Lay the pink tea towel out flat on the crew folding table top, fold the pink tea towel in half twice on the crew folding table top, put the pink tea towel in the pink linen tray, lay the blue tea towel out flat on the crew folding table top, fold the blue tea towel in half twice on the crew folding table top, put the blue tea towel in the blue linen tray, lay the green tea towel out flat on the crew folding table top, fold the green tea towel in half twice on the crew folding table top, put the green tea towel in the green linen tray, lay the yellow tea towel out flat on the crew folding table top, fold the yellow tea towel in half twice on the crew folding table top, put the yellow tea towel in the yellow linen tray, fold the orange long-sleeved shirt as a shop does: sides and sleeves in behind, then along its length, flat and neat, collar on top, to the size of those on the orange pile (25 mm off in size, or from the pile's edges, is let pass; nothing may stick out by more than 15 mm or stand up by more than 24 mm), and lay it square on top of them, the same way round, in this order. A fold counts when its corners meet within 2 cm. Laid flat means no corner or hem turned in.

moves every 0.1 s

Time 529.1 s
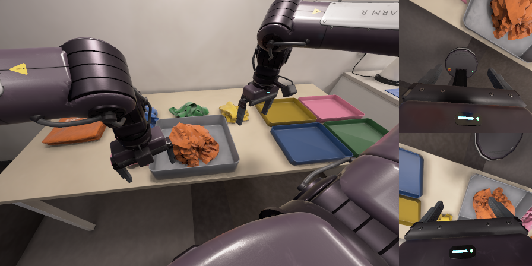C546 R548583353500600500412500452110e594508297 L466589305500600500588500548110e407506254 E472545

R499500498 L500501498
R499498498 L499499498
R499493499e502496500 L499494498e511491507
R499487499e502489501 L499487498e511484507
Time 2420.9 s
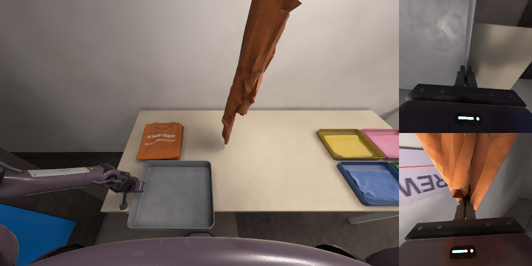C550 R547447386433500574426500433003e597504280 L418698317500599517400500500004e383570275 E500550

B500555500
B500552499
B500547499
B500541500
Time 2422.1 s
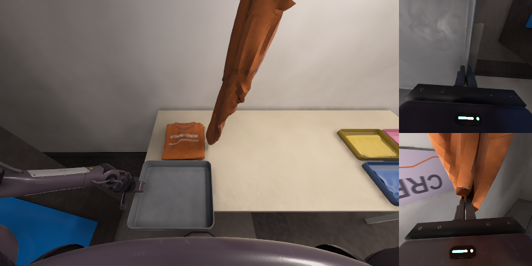C550 R547447386433500574426500433003e597504280 L418698317500599517400500500004e383570275 E500550

hold
L500500499
hold
hold
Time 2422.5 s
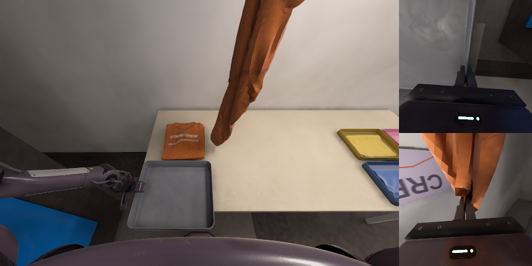C550 R546447386433500574426500433003e597504280 L418698317500599517400500500004e383570274 E500550

hold
hold
hold
hold
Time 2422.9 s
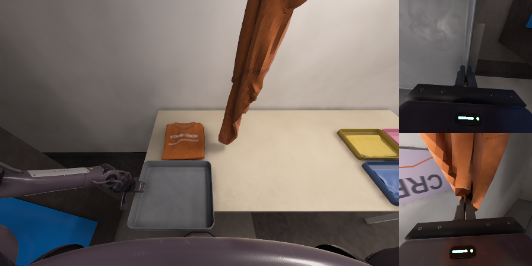C550 R547447386433500574426500433003e597504280 L418698317500599517400500500004e382570274 E500550

hold
hold
hold
hold
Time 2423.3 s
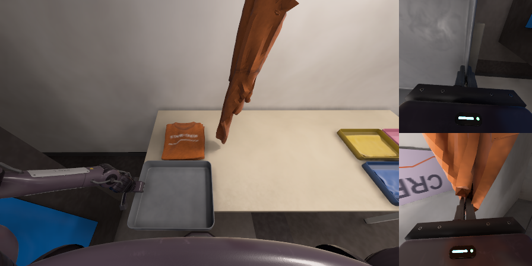C550 R547447386433500574426500433003e597504280 L418698317500599517400500500004e382570274 E500550

hold
hold
hold
hold
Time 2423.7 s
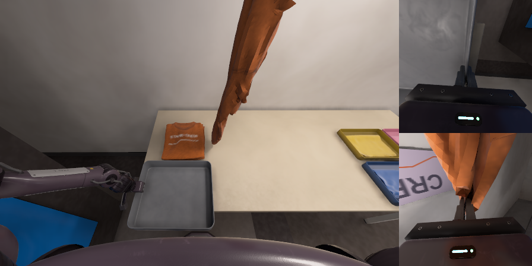C550 R547447386433500574426500433003e597504280 L418698317500599517400500500004e382570274 E500550

hold
hold
hold
hold
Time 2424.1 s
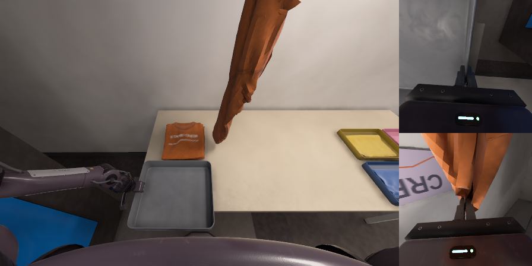C550 R547447386433500574426500433003e597504280 L418698317500599517400500500004e382570274 E500550

hold
hold
hold
hold
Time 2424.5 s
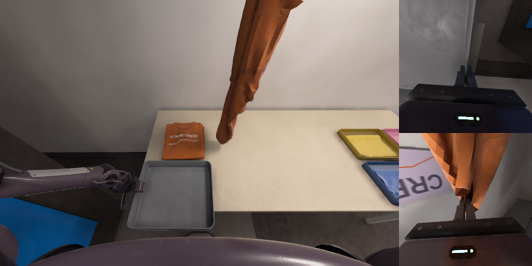C550 R547447386433500574426500433003e597504280 L418698317500599517400500500004e382570274 E500550

hold
hold
hold
hold
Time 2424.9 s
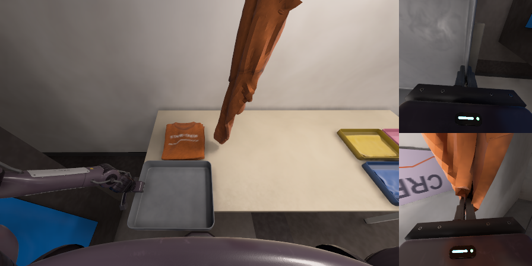C550 R547447386433500574426500433003e597504280 L418698317500599517400500500004e382570274 E500550

hold
hold
hold
hold
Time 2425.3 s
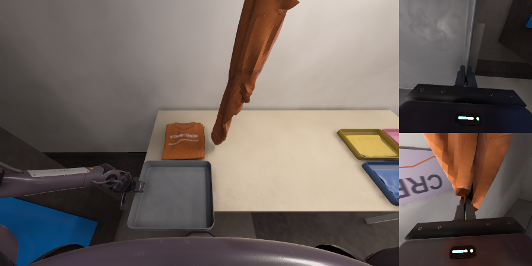C550 R547447386433500574426500433003e597504280 L418698317500599517400500500004e382570274 E500550

hold
hold
hold
hold
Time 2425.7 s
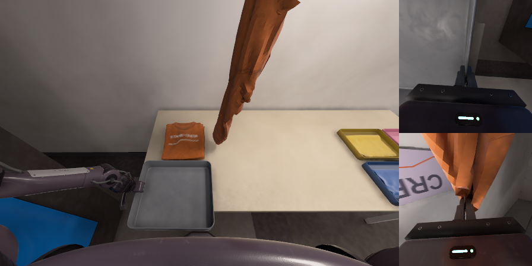C550 R547447386433500574426500433003e597504280 L418698317500599517400500500004e382570274 E500550

L498500499
L495500499
L489500499
L484500499
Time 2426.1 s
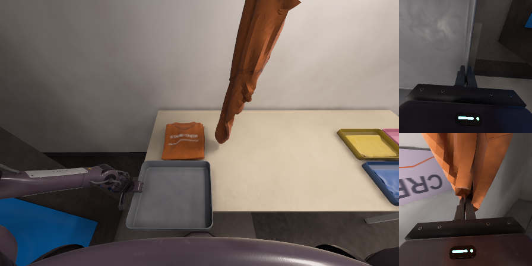C550 R547447386433500574426500433003e597504280 L416698317500599517400500500004e382570273 E500550

L482500499
L483500498
L487500499
L493500499
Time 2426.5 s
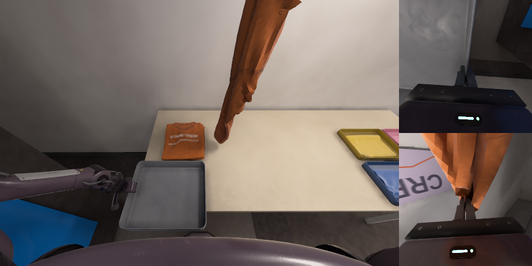C550 R547447386433500574426500433003e597504280 L409698317500599517400500500004e380568271 E500550

L497500499
hold
hold
hold
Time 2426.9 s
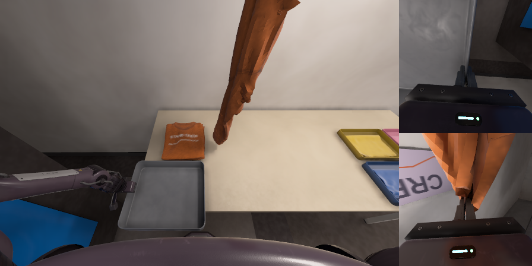C550 R547447386433500574426500433003e597504280 L408698317500599517400500500004e380568270 E500550

hold
hold
L500499499
hold
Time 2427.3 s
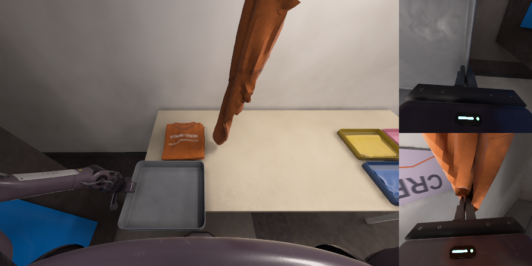C550 R547447386433500574426500433003e597504280 L408698316500599517400500500004e380568270 E500550

L501499499
L501499499
hold
hold
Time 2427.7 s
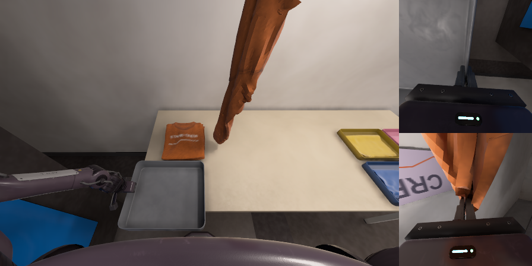C550 R547447386433500574426500433003e597504280 L408698316500599517400500500004e380568270 E500550

L501499499500500500514
hold
L501500499
hold
hold
